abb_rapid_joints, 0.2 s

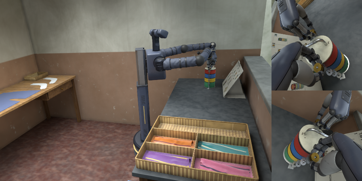R joints 95 17 -88 81 85 -58 16, 596 58 1009, -1 0 -100, 63 77 -1, 17, tips 16 31 124, 25 63 126, 6 62 125, -10 40 60, -21 40 54. L joints 95 20 -94 31 132 -94 -91, 653 185 1006, 0 0 -100, 24 97 0, 17, tips 15 -30 124, 23 -61 125, 6 -62 125, -10 -43 56, -22 -42 51. Torso joints 654. Base. Camera -106 -2141 1630, -4 94 -34, 100 1 -8
T_ROB_R: MoveAbsJ [94.8,16.8,-88.2,80.8,84.8,-58.5,15.9], vmax, fine, tool0;
T_ROB_R: g_MoveTo 16.8;
T_ROB_R: Set_thumb [15.6,30.9,124.3];
T_ROB_R: Set_index [24.7,63.1,125.5];
T_ROB_R: Set_middle [5.7,62.3,125.2];
T_ROB_R: Set_ring [-9.7,40.1,59.7];
T_ROB_R: Set_little [-20.6,39.7,54.2];
T_ROB_L: MoveAbsJ [95.3,20.3,-94.2,31.1,131.7,-94.5,-90.8], vmax, fine, tool0;
T_ROB_L: g_MoveTo 16.8;
T_ROB_L: Set_thumb [14.6,-29.9,123.8];
T_ROB_L: Set_index [23.4,-61.0,125.0];
T_ROB_L: Set_middle [6.0,-62.5,125.4];
T_ROB_L: Set_ring [-10.0,-43.2,56.1];
T_ROB_L: Set_little [-21.9,-42.0,50.6];
Set_torso [654.2];
Set_base [0.0,0.0,0.0];

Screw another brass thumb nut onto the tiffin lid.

T_ROB_R: MoveAbsJ [99.0,15.6,-93.4,84.6,75.8,-60.6,41.2], vmax, fine, tool0;
T_ROB_R: g_MoveTo 1.8;
T_ROB_R: Set_thumb [16.2,44.0,120.3];
T_ROB_R: Set_index [22.9,56.4,123.7];
T_ROB_R: Set_middle [5.7,55.3,122.2];
T_ROB_R: Set_ring [-9.7,41.1,56.7];
T_ROB_R: Set_little [-20.6,39.7,52.2];
T_ROB_L: MoveAbsJ [95.5,19.9,-94.2,30.4,131.7,-94.9,-91.0], vmax, fine, tool0;
T_ROB_L: g_MoveTo 1.8;
T_ROB_L: Set_thumb [15.4,-47.9,117.9];
T_ROB_L: Set_index [22.0,-51.0,121.4];
T_ROB_L: Set_middle [5.5,-52.2,121.3];
T_ROB_L: Set_ring [-10.1,-43.0,56.0];
T_ROB_L: Set_little [-21.5,-42.0,50.5];
Set_torso [652.1];
